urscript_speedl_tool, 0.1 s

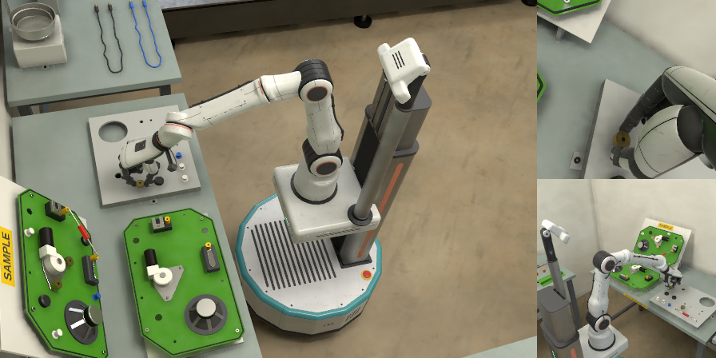R -272 1571 1118, 0 100 0, -100 0 -3, 8, tips 21 45 176, 22 86 178, 9 62 92, -14 58 82, -31 58 74. Base. Camera 1601, 8 80 59, 100 -9 0

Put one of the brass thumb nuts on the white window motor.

speedl(in_tool([0.015, -0.008, -0.130, 0.00, 0.00, 0.09]), a=5)
rq_move(255)
set_thumb([0.000, 0.000, 0.000])
set_index([0.000, 0.000, 0.000])
set_middle([0.001, 0.012, -0.010])
set_ring([0.000, 0.000, 0.000])
set_little([0.000, 0.000, 0.000])
set_base([0.000, 0.000, 0.00])
